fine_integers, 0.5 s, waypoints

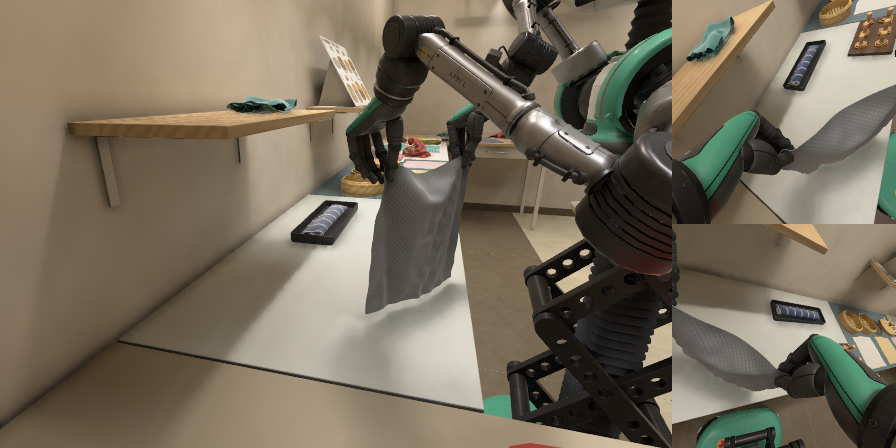R 319 70 277, -1 16 -99, 88 -47 -9, 0, tips 15 41 125, 20 51 126, 5 48 126, -12 47 122, -28 49 109. L 434 249 279, -15 -7 -99, -83 56 9, 0, tips 15 -40 125, 23 -50 126, 4 -48 126, -13 -47 122, -28 -49 109. Base. Camera 288 868 406, 34 -88 -33, -93 -36 0
31918,6973,27703,-25724,-15314,-1154,0,1543,4109,12466,2038,5138,12593,488,4830,12613,-1233,4738,12179,-2793,4897,10886,43411,24931,27901,14059,-26201,-152,0,1539,-4000,12479,2254,-5023,12565,444,-4770,12571,-1267,-4718,12158,-2798,-4910,10935,0,0,0

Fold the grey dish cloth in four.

32733,6116,27035,-25784,-15326,-763,58,1724,6185,11559,1937,3658,11974,469,4195,12201,-1233,4733,12180,-2790,4893,10886,44445,24566,26815,14157,-26327,-492,6,1749,-6207,11574,1967,-3663,11973,417,-4163,12180,-1267,-4711,12159,-2786,-4958,10932,4,1,0
